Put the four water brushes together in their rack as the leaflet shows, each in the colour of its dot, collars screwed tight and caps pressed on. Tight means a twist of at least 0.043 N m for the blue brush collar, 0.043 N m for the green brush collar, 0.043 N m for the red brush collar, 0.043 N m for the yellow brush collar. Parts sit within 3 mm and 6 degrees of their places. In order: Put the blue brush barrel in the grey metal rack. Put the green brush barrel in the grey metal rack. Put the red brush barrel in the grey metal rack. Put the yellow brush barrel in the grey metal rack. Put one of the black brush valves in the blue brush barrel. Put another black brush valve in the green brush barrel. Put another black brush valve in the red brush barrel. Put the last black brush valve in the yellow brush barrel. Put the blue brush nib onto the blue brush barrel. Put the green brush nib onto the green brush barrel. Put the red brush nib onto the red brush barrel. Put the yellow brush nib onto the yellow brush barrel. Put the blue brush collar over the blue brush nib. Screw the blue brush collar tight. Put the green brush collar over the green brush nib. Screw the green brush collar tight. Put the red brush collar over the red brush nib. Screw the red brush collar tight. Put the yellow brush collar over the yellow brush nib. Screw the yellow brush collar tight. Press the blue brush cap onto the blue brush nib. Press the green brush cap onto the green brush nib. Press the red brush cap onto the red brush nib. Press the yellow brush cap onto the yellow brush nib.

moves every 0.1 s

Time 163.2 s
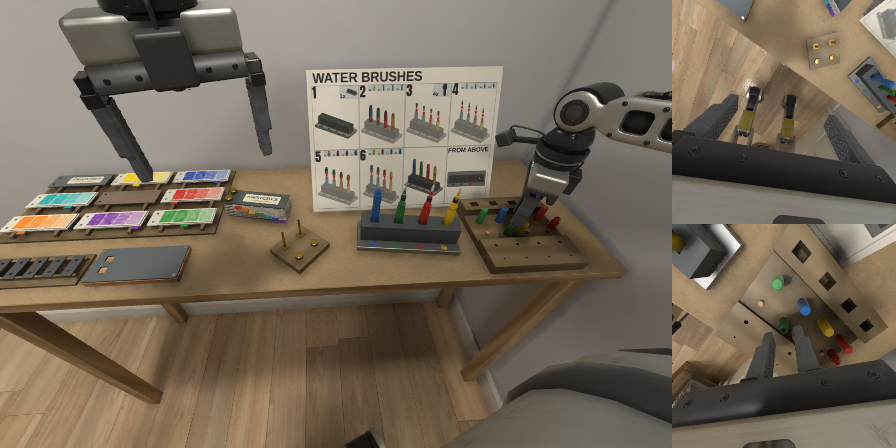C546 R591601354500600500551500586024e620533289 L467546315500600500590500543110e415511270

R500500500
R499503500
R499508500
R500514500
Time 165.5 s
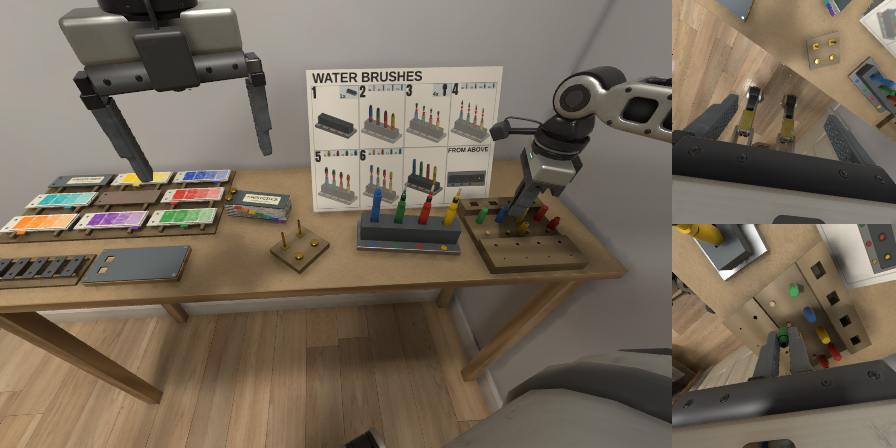C546 R586594354500600501529500596013e619533289 L467546315500600500590500543110e415511270

R479471500499481500500
R477473501500482500500
R475475501500482500500
R473477500500482500500
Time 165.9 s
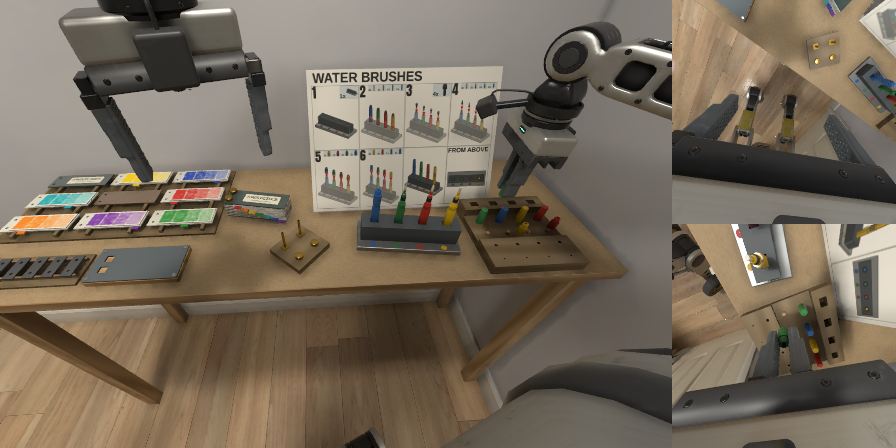C546 R576582354500600500501500600013e617535294 L467546315500600500590500543110e415511270

R471479500500482500500
R469481500500482500500e488502520
R469483501500482500500e486502522
R468484501500482500500e486501522
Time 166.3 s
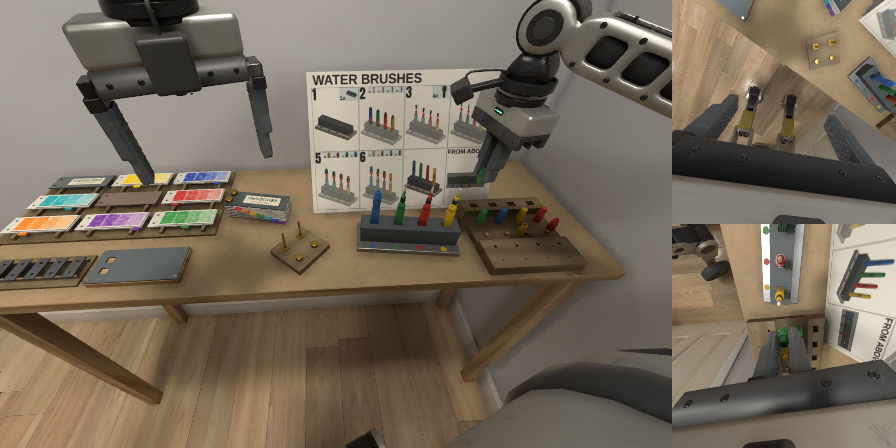C545 R561570350500600500476500597013e610532297 L465541314500600500591500541110e411506270

R467486500500482500500
R466488500500482500500
R465492500499481500500
R464495501500481500500
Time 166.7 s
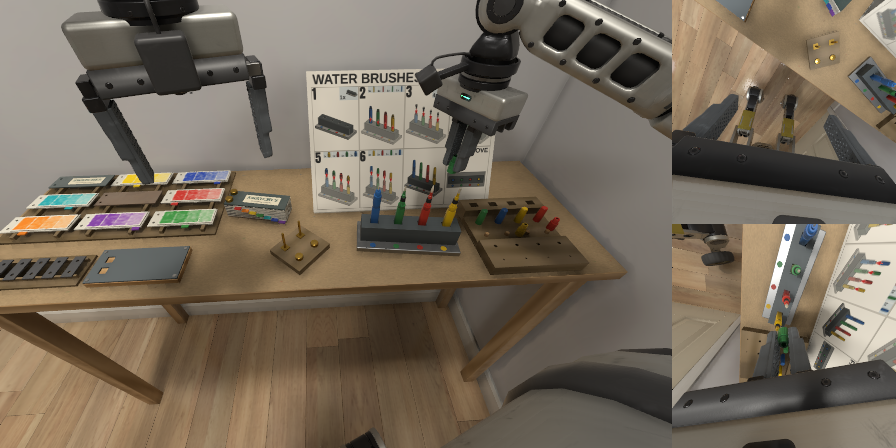C545 R546565350500600500450500587013e602533306 L465541314500600500591500541110e411506270

R464498501500482501500
R466505501500482501500
R470511501500483500500
R478514500500487500500
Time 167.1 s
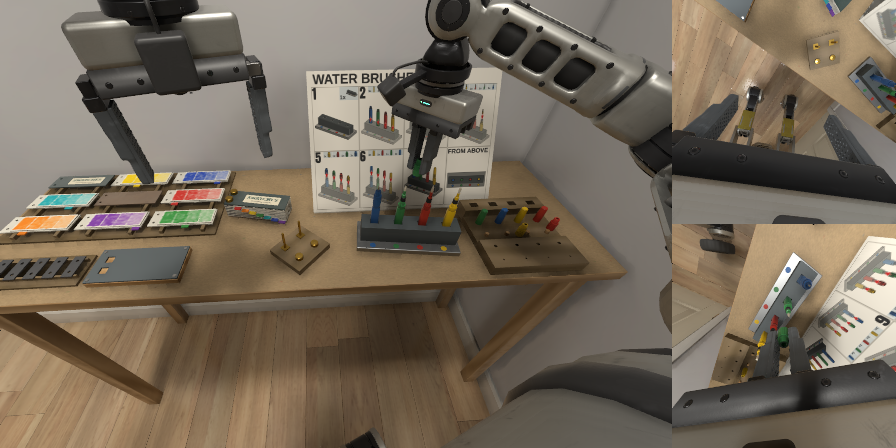C545 R533568350500600500430500571013e592535314 L465541314500600500591500541110e411506269

R487513500500491500500
R495508500500495500500
R499503500
hold
hold
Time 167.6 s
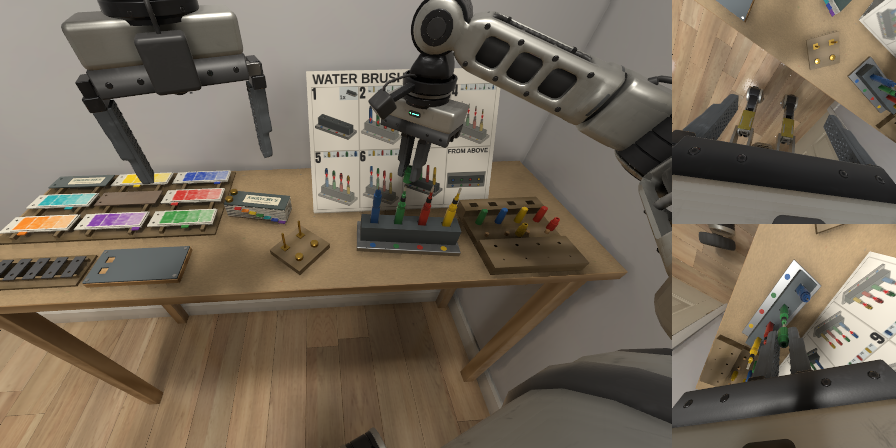C545 R531571350500600500426500567013e590536316 L465541314500600500591500541110e411506269

hold
R500502500
R500505500
R500506500
R500506500
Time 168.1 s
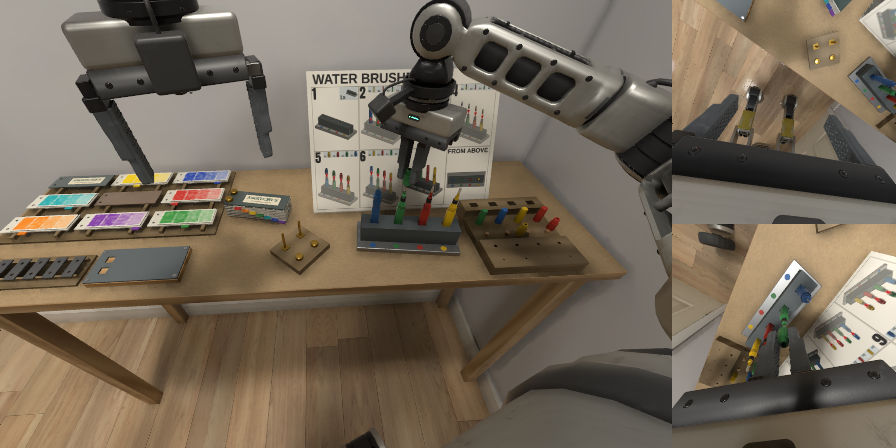C545 R530572350500600500426500567013e591537315 L465541314500600500591500541110e411506269

R500506500
R500506500
R501505500
R500505500
